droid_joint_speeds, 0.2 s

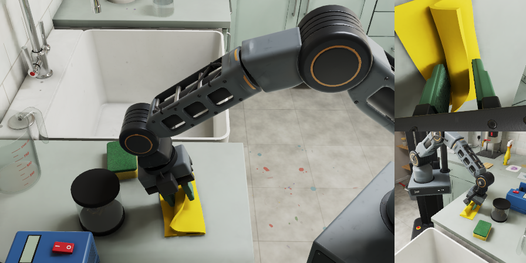R joints -40 46 82 -4 71 -100, 433 295 36, -21 -26 -94, -58 -74 33, 30. Torso joints 517. Camera 6 667 709, 53 -52 -67, -70 -72 1

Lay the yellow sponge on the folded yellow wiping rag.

[-0.01, -0.15, -0.07, 0.02, 0.01, 0.00, 0.53, 0.000]
